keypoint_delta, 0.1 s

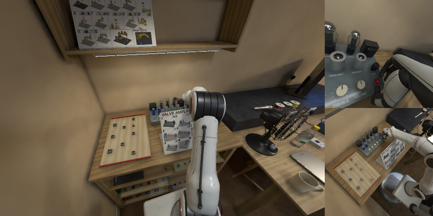R 234 665 781, -2 100 0, 50 1 87, 18, tips 24 39 154, 25 95 156, 9 62 105, -14 57 93, -30 55 84. Base. Camera 1545, 0 61 79, 100 0 0

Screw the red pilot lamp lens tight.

R497501501499500497507500503t499499500i500500500m500500501r500500501l500501500 B500500500
